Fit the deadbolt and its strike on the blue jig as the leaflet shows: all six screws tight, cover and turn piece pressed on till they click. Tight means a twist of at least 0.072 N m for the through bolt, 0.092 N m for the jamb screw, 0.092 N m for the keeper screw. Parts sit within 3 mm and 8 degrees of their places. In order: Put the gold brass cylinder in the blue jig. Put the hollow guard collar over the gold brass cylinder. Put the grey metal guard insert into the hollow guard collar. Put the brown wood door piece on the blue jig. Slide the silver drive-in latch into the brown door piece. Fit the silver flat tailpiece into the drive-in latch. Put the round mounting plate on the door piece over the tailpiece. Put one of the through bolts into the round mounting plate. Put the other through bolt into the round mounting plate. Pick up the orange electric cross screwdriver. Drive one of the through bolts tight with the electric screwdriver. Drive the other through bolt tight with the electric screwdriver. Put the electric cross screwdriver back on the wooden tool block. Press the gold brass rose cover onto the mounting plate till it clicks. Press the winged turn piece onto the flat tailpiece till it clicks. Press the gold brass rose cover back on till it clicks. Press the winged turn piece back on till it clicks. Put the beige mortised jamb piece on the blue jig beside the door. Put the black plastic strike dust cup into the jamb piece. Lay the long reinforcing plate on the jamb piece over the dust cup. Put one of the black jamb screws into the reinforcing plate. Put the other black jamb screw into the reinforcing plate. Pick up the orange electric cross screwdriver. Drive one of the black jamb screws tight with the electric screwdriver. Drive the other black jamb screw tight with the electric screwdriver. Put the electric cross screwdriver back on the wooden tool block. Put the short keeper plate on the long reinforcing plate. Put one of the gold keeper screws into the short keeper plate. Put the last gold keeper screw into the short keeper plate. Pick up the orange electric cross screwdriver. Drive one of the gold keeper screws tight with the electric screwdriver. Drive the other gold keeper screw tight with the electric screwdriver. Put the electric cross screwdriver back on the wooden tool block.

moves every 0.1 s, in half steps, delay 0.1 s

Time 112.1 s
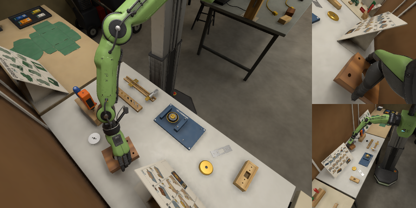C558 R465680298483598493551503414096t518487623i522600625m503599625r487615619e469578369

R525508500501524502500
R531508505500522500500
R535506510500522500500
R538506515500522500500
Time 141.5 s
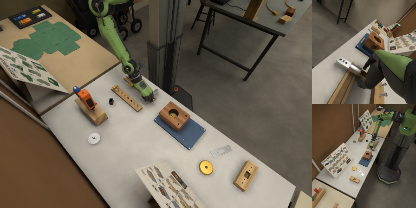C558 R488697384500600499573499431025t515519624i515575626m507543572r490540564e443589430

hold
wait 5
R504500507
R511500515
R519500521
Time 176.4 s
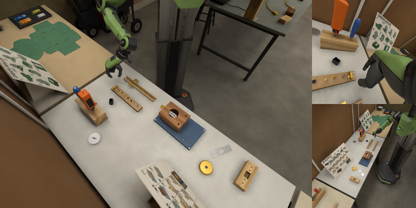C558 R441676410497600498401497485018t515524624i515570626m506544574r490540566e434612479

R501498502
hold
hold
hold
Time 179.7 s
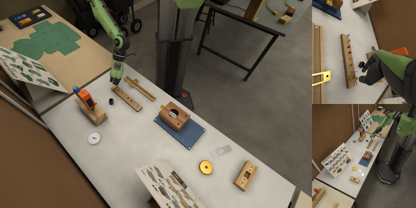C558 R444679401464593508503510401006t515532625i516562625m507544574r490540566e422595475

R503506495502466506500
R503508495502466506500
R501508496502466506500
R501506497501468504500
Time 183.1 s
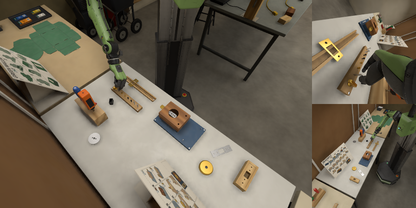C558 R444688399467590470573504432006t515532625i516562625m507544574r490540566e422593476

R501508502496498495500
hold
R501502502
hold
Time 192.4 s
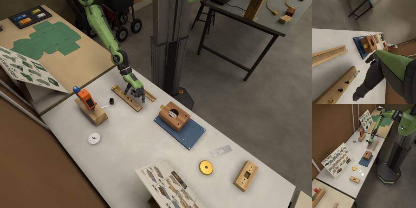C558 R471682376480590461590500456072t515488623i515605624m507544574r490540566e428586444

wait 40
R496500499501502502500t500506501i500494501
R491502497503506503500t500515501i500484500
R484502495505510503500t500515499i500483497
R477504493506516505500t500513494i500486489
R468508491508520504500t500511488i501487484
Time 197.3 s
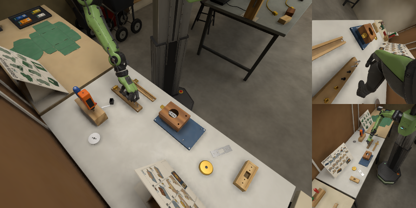C558 R461684374471592472579506440028t516516609i516575608m507544574r490540566e427585442

R456516499506528494500t501510500i501495500
R454516502506526492500t501507500i501495500
R454516502504526492500i500498500
R453516502504526492500t499495499i500498499
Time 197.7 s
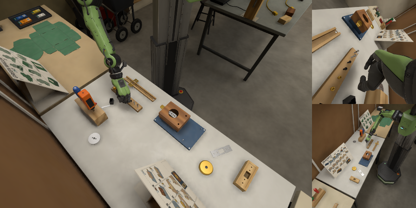C558 R452687374470594482566507426011t517528607i518565608m507544574r490540566e427585442

R451516505505524490500t499498499i500496498m500500497r500500498
R452514509505522488500t500501500i500499500m499500500r500501500
R455512510505522488500t500502500i500498500m500500499r500500499
R459510511505520488500t501502500i500502501m500500502r500500501
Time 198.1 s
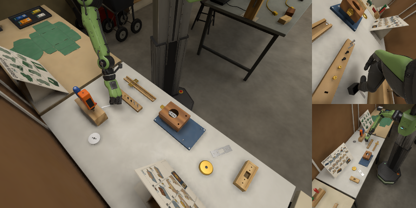C558 R441691376476597491551505414009t517528606i518562607m506544573r490540566e427585442

R466508511503516491500t501502500m500500501
R473506508502512493500
R483502505501508496500t500501500
R492500502501504497500
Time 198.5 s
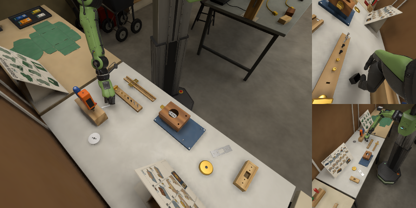C558 R435693377481598495542504410008t518530606i518563608m506544574r490540566e427585442

hold
hold
hold
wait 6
R495502497498500501500
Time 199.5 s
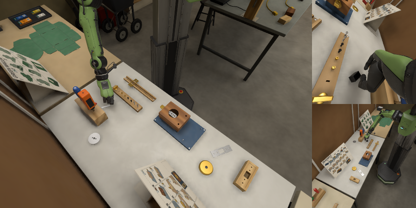C558 R434693378482598496541504409008t518531606i518563608m506544574r490540566e427585442

R491504492496502501500
R486504488496504501500
R483504485496504501500
R483504486496502501500
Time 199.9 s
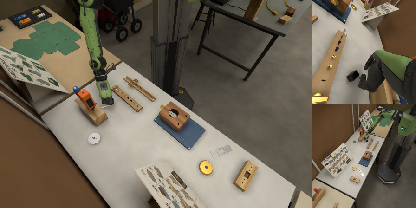C558 R431693376481598494539502408008t518531606i518563608m506544574r490540566e428586443

R488504489496502499500
R494502494
hold
hold
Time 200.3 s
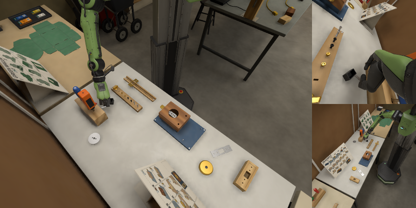C558 R429694374481598492538500408008t518531606i518563608m506544574r490540566e429588443

hold
R500510500e500512500
R500526500e500528500
R500540500e500540500
R501542497e500542500
R501532497e500532500
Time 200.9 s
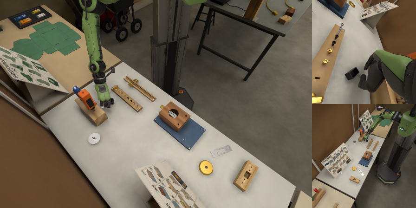C558 R429699374481598492538500408008t518531606i518563608m506544574r490540566e429593443

hold
hold
hold
hold
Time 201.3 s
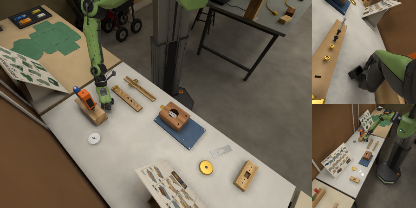C558 R429703374481598492538500408008t518531606i518563608m506544574r490540566e429597443

hold
hold
hold
hold
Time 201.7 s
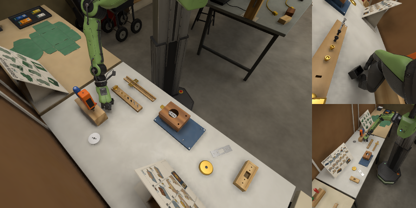C558 R429703374481598492538500408008t518531606i518563608m506544574r490540566e429597443

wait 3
R500502500
R500504500498500501500
R500504500
R500504500
R500506500498500501500
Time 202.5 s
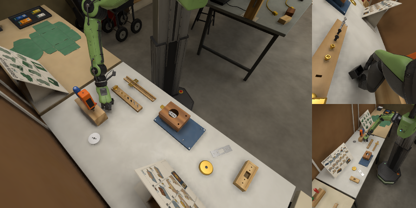C558 R429703374481598492538499408008t518531606i518563608m506544574r490540566e429598443

R500506500
hold
hold
hold
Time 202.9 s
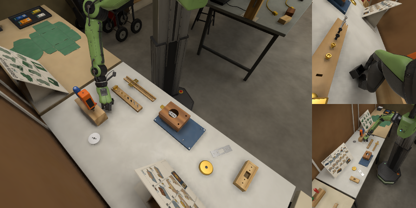C558 R429704374481598491538499408008t518531606i518563608m506544574r490540566e430600444

Rt500505500i500495500
hold
Ri501495500
Ri501495500
Rt500501500i501495500
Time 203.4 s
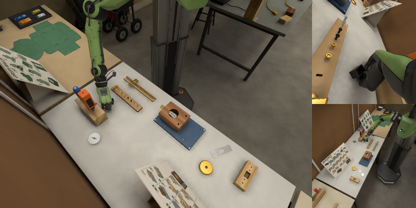C558 R429704374481598491538499408000t518536606i519557608m506544574r490540566e430600444

Rt500501500i500495500
Rt500502500i500495500
Rt500503500
Rt500500499i500499499
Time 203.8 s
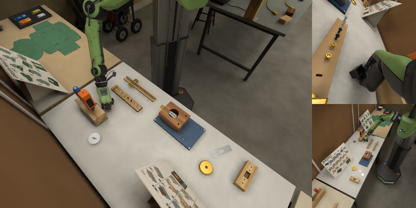C558 R429704374481598491538499408000t518536607i519553609m506544574r490540566e430599444

R499502503t500503498i501497497m500500498r500500498
Ri501496497m500500497r500500497
Rt500503499i501495498m500500497r500500497
Rm500500497r500500497
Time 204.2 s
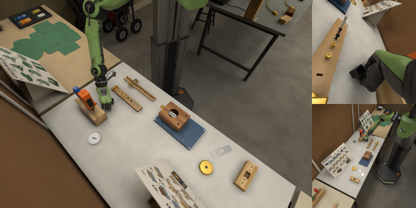C558 R429704374481598491538499408000t518537605i519552608m506544571r490540563e430600444

Rm500500497r500500497
Rt500503499i500497498m500500497r500500497
Rm500500497r500500497
Rm500500497r500501498
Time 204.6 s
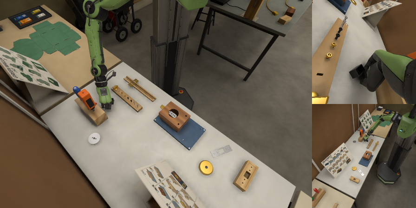C558 R429704374481598491538499408000t517539605i519550607m506544568r490540560e430600444

Rm500500497r500501498
Rm500501498r500501499
Rr500501499
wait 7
R500498500
R500488500e500490500
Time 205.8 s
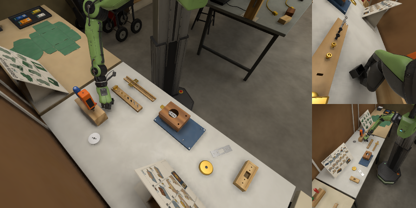C558 R429704374481598491538499408000t517539605i519550607m506545565r490542558e430600444

R500480500e503482501
R502482499i501497499
Rt501503499
hold
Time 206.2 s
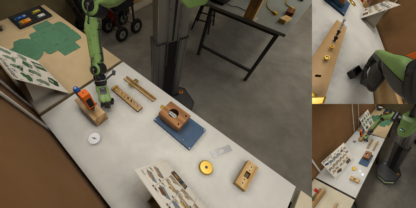C558 R429701374481598491538499408000t517539605i520550607m506545565r490542558e430597444

Ri500497498
Rt501504499
hold
hold
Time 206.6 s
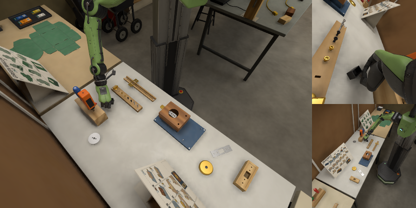C558 R429702374481598491538499408000t518539606i519550608m506545565r490542558e430597444

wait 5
Rt500503499i500498499
Rt500498500i500504500m500499503r500499503
Rt500494500i499510500r500499505
Rt500491502i499512500m500499507r500499506
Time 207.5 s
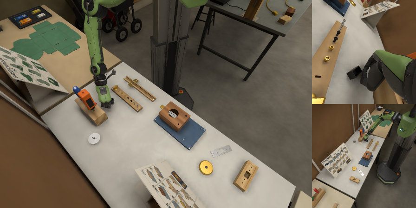C558 R429701374481598491538499408000t518538606i519552608m506544566r490541559e430597444

Rt500493501m500500506r500499506
Rt500497500i499504500m500500506
hold
hold
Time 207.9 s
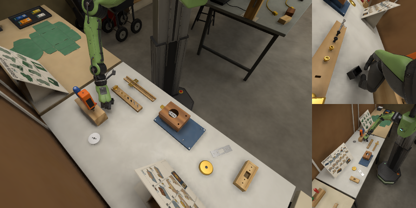C558 R429701374481598491538499408007t518531607i518563608m506543573r490540566e430597444

hold
R499500503
R499500503499502498500
R499500503499502496500
R500500500
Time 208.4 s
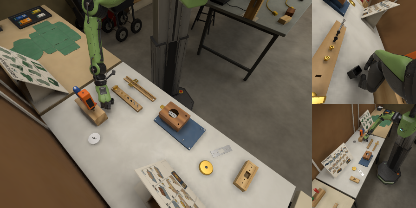C558 R429702374482598491537499407007t518531606i518563608m507543574r490540566e430597444

R500500500497500497500
R500502500
R499502503497500497500
hold
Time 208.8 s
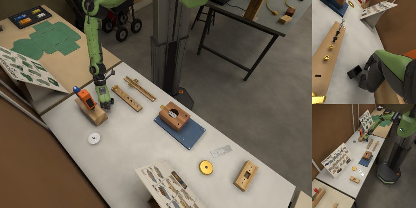C558 R429702374485598490538496407007t518531606i518563608m507543574r490540566e430598444

R499500503499502496500
R501500502
R501500502499502496500
R501502502
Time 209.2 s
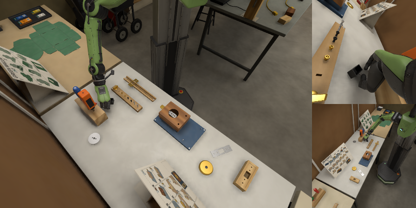C558 R429702375487599490537495407007t518531606i518563608m507543574r490540566e431598444

R499502503497500497500
hold
R498500501
R498502501497502499500
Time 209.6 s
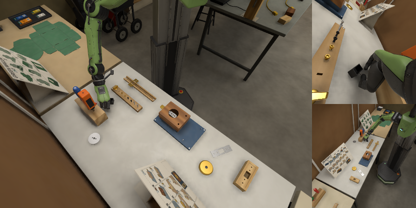C558 R428703375489599489537494407007t518531606i518563608m507543574r490540566e431599445

R501506502
R501508502
R503508501496502501500
R502508499
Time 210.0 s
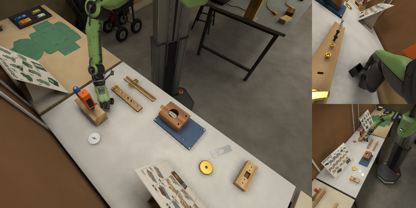C558 R428704375489599487536492407007t518531606i518563608m507543574r490540566e432601446

hold
hold
hold
hold
Rt500499501
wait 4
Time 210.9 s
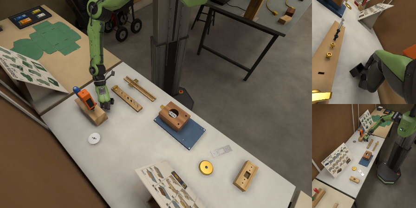C558 R429705375488598486535491407007t517531606i518563608m507543574r490540566e433602446

hold
hold
Rt500499501
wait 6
Rt500498501
hold
hold
hold
hold
R500504500
R500506500
R500506500500500500500
R499504498
hold
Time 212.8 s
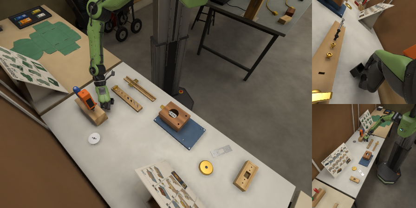C558 R429705375488598487535492407007t517531605i518563608m507543574r490540566e433602446

hold
Rt500503501i500496500
Rt500504501i500495500
hold
Rt501503501i501495500
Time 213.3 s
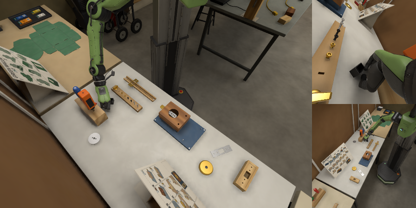C558 R429705375488598487535492407004t517532606i518560608m507543574r490540566e433602446

Ri501495500
Rt501502501i501495500
Rt500502500i500495500
Rt500498500i499500500
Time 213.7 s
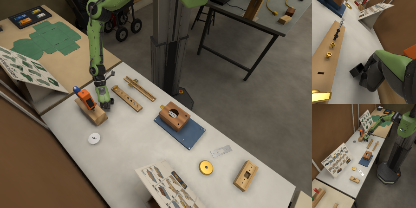C558 R429705375489598487535492407000t517536606i519555608m507543574r490540566e433602446

Rt500500499i500498499m500500499r500500499
Rt501502498i501498498m500500497r500500497
Rt501503499
Ri501497499m500500497r500500497
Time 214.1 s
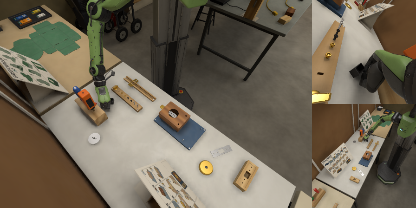C558 R429705374489598487535491407000t517535605i519554607m507543573r490540565e433602446

Ri500497499m500500497r500500497
hold
Rm500500497r500500497
hold
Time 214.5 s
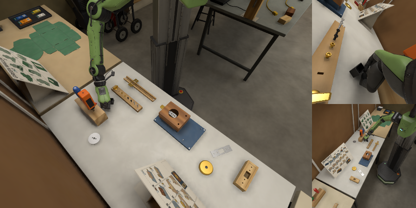C558 R429705374489598487535491407000t517536605i519554607m507544569r490540561e433602446

Rm500500497r500501498
hold
hold
Rm500501498r500501499
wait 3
R500496500e505498503
